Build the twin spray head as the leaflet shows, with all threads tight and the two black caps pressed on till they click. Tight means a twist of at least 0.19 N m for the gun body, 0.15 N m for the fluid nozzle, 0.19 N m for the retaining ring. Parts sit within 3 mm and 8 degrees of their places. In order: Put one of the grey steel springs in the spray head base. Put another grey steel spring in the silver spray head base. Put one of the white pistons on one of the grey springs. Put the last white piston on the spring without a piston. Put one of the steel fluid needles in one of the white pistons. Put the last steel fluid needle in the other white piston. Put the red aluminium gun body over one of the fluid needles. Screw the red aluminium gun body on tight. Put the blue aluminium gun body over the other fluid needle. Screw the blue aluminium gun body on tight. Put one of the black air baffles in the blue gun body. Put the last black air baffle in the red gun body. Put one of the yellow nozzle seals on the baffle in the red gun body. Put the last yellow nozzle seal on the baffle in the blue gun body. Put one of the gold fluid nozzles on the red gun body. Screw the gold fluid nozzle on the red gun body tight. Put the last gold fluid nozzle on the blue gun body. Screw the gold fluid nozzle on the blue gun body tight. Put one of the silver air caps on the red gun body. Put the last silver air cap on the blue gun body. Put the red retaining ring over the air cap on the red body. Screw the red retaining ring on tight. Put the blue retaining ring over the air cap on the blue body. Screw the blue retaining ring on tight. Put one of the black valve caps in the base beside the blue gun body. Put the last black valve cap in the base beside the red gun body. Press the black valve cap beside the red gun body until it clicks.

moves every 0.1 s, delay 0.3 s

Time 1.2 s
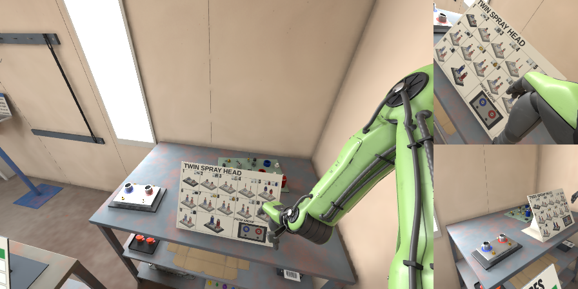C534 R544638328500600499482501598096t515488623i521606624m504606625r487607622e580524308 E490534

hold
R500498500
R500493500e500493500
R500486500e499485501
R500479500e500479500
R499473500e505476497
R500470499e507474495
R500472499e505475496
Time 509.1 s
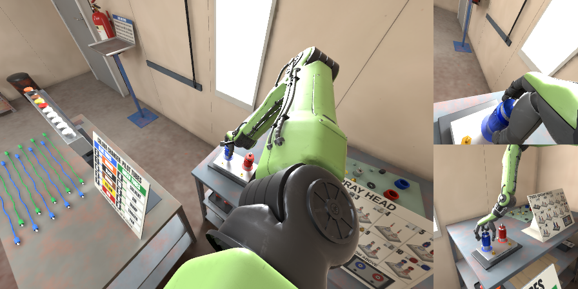C550 R516664379489599500490499599057t515511624i524583626m506583625r490540564e556551345 E448550

R499499500499483496500
R501499500499483498500
R501500500500484499500
R500500499501484499500
R499501499501484499500
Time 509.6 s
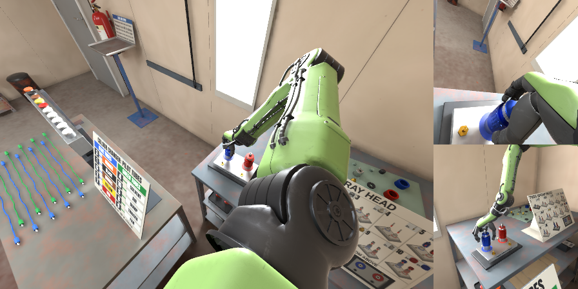C550 R516664379500600499464501593057t515511624i524583626m506583625r490540566e559552344 E448550

R499501500501484499500
R500501500500484499500
R500501500499484501500
R501501500498484502500
R501499500497484503500
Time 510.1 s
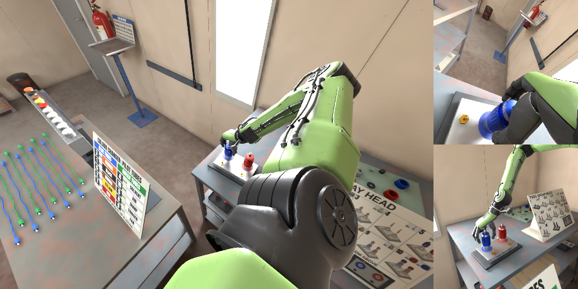C550 R516664379502600500439501579057t515511624i524583626m506583625r490540566e569556339 E448550

R500498500499484502500
R499498500501484500500
R499498499503484499500
R500498498505484498500
R500498498506484498500
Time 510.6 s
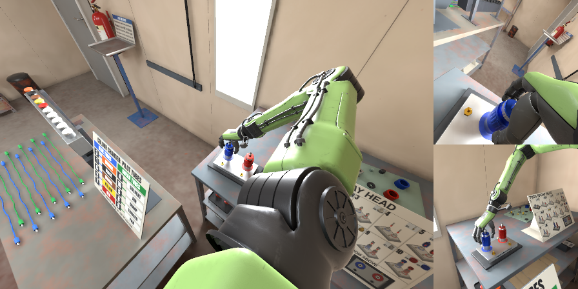C550 R516664379500600498419501558057t515511624i524583626m506583625r490540566e571558337 E448550

R500498498506484498500
R500499499504488498500
R500500500502494499500
hold
hold
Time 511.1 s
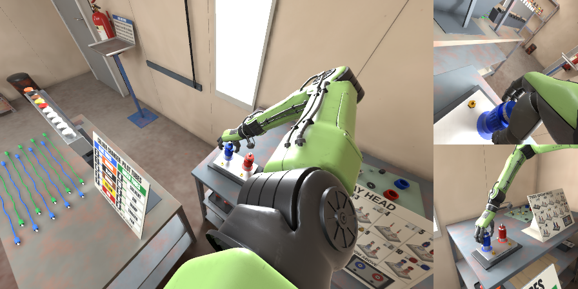C550 R516663378502600507406500533057t515511624i524583626m506583625r490540566e571558337 E448550

hold
Rt500506500i500495500m500495500
hold
Ri500495500m500495500
Rt500504500i500495500m500495500
Rt500504500i500494500m500495500
Ri500494499m500495500
